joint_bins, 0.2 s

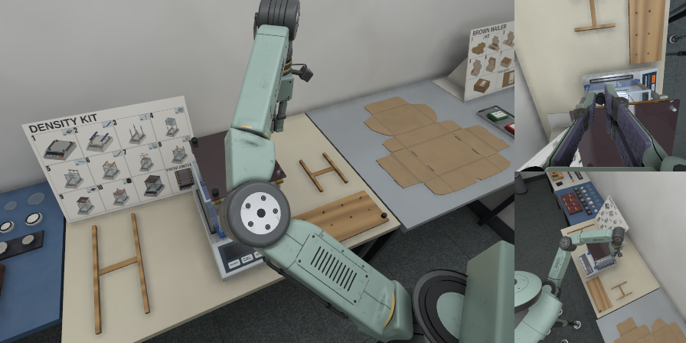R joints -15 115 68 77 68 115 60, 677 -240 1104, -1 0 -100, -75 66 1, 12. Torso joints 606. Base. Camera 425 235 1542, 34 -55 -76, -84 -54 1

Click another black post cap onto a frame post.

137 133 141 93 136 130 158 1 128 128 128 128
